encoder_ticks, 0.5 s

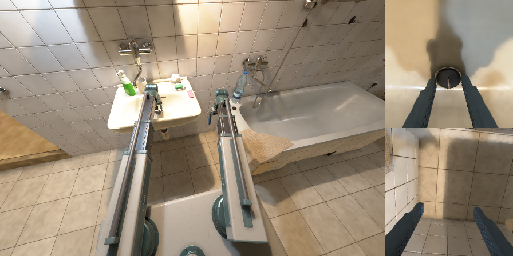R joints 15 94 79 0 -90 -15, 604 -320 732, 0 0 -100, 0 100 0, 80. L joints -8 136 173 -4 -76 16, 810 76 739, 24 3 -97, -13 99 0, 40. Torso joints 482. Camera 36 -18 1427, 62 -14 -78, -22 -97 0
2221,94,79,2048,1024,1876,80,1955,136,173,2007,1179,2229,40,482

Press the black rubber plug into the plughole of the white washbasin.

2221,93,79,2048,1024,1875,80,1955,136,173,2007,1178,2229,40,500
